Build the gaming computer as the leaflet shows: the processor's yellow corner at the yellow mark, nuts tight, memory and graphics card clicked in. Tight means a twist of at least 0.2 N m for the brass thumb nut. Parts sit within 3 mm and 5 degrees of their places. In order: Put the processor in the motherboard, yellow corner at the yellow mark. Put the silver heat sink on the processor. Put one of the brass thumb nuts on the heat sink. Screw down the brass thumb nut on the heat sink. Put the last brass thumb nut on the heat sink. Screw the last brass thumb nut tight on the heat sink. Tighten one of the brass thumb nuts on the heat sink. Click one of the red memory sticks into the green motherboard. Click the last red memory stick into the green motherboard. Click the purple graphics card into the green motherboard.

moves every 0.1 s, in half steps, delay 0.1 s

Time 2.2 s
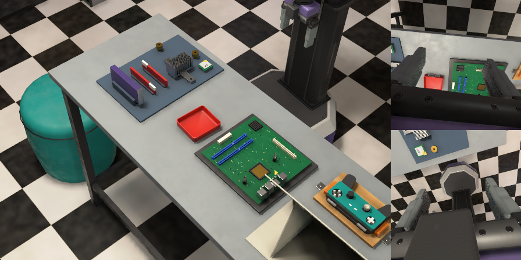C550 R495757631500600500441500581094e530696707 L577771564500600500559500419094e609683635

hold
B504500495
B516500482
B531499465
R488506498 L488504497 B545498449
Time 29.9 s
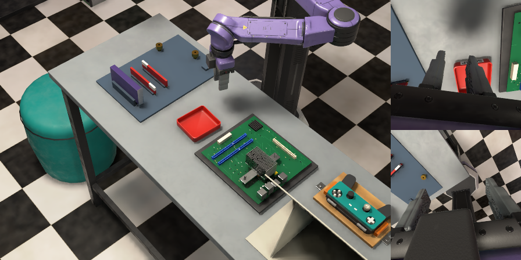C550 R438757656500600500473500596094e497695716 L520815561500600499541499409036e602754553

L456520621503436501500
L456522621503438501500
L455522619503442501500
L456524621503446501500
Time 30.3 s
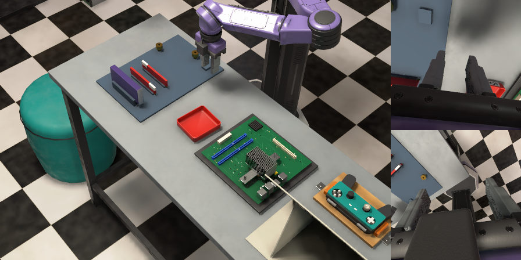C550 R438757656500600500473500596094e497695716 L513818580500600499570499429036e590753549

L455524619500452500500
L457526614500458500500
L466526593501472502500e389506510
L475524569503484501500
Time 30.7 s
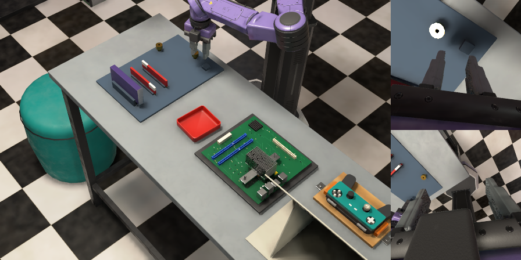C550 R438757656500600500473500596094e497695716 L505822601500600499589499454036e566752547

L487516540
hold
hold
hold
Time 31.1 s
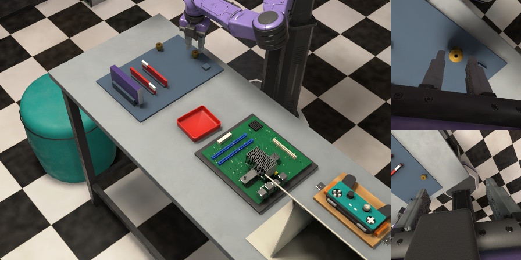C550 R438757656500600500473500596094e497695716 L502825611500600500592500460036e555753548

hold
L500518500
L501534502
L501538502
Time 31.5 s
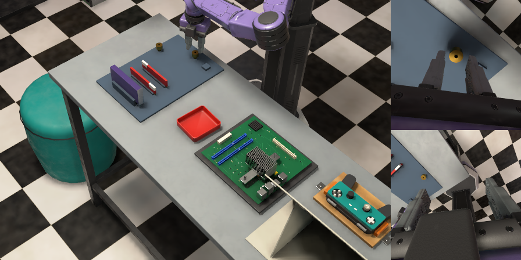C550 R438757656500600500473500596094e497695716 L502826611500600500592500460036e555753548

L498528501
L500516500
hold
hold
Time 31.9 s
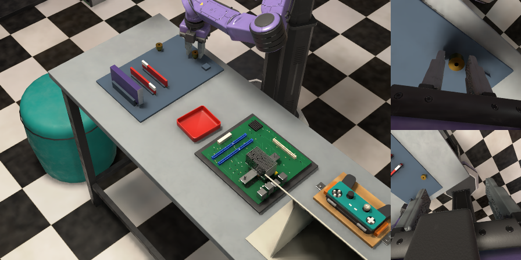C550 R438757656500600500473500596094e497695716 L502832611500600500592500460036e554755549

L500498500500500500487
hold
L500500500500500500497
L500500500
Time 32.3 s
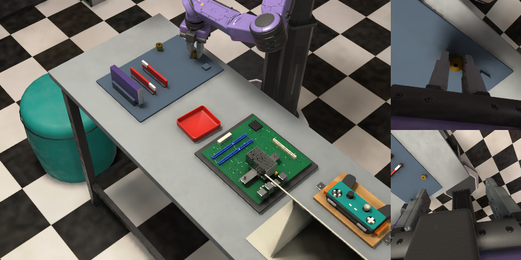C550 R438757656500600500473500596094e497695716 L502832611500600500592500460024e554755549

L500498500500500500492
L500488500
L500474500
L500456500500500500504
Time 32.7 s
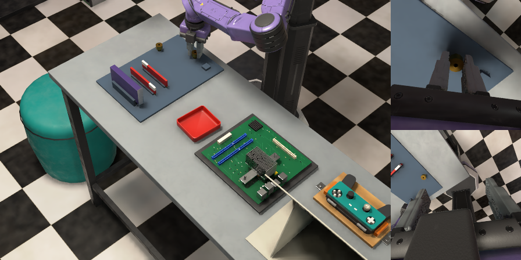C550 R438757656500600500473500596094e497695716 L502832611500600500592500460024e554755549

L501448502
L501460502
L501480502
hold
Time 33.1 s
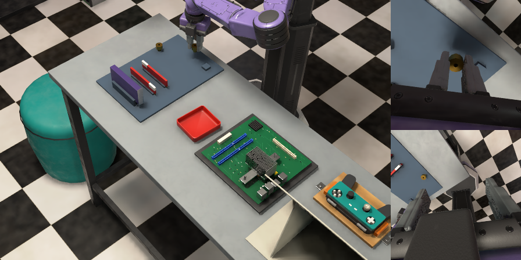C550 R438757656500600500473500596094e497695716 L502824611500600500592500460024e555751548

hold
hold
hold
hold
L512486477500498500500
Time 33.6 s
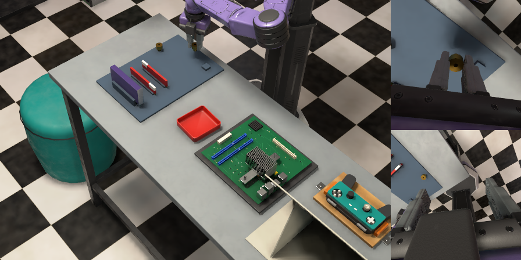C550 R438757656500600500473500596094e497695716 L502823611500600500592500460024e555751548

L525476450500492500500
L542470419500478500500
L553476399500466500500
L561482387500454500500
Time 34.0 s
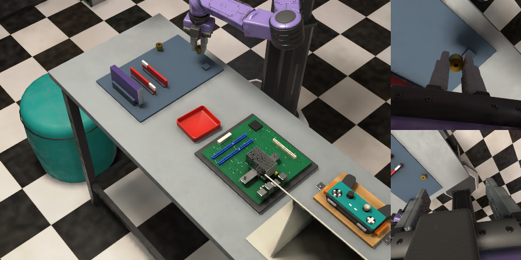C550 R438757656500600500473500596094e496695716 L506819601500600500595500468024e566751547

L562486385499446498500
L562490385499440498500
L560490385499436498500e619512540
L561492383497432499500e604504545
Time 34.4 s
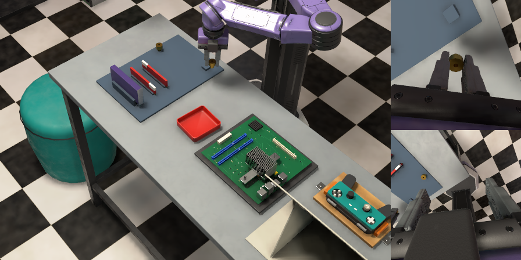C550 R438757656500600500473500596094e496695716 L519816578499600501600501506024e599755552

L563494382497430499500
L563494382499426498500
L560496381499426498500
L560496381499426498500
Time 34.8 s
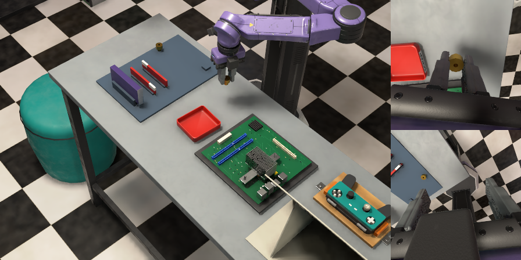C550 R438757656500600500473500596094e497696716 L528815559499600500590500544024e611755558

L561498383499426498500
L561496383499426498500
L561498383499428498500e517504514
L561498383498430501500e511506511
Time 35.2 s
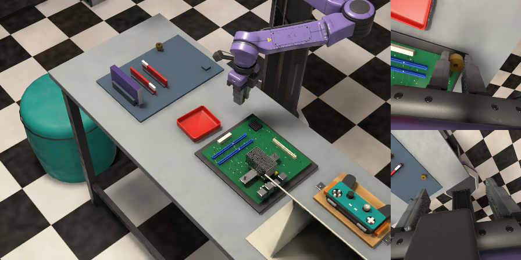C550 R438757656500600500473500596094e497696716 L541815535500600501556499583024e619754564

L561500383498434501500
L561502383497436499500
L561504383499440498500
L559504384497446499500
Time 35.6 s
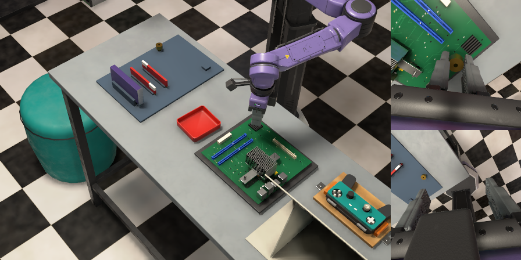C550 R438757656500600500473500596094e496695716 L550815516500600501523499597024e619754564

L556506387498454501500
L547510406497468499500
L536512430
L518510462497494499500e488506492
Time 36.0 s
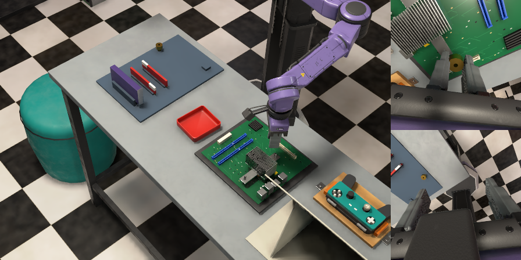C550 R438757656500600500473500596094e497695716 L560817497500600501497499600024e615754561

Le497508499
hold
hold
hold
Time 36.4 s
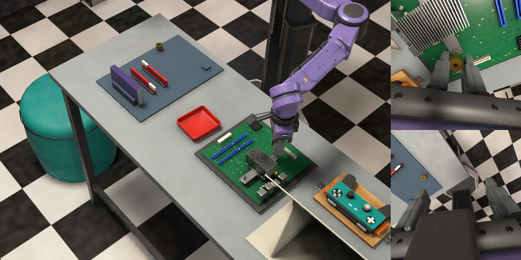C550 R438757656500600500473500596094e497696716 L562818494500600500495500600024e613755560

L497504499
L497510499
L497514499
L498514501
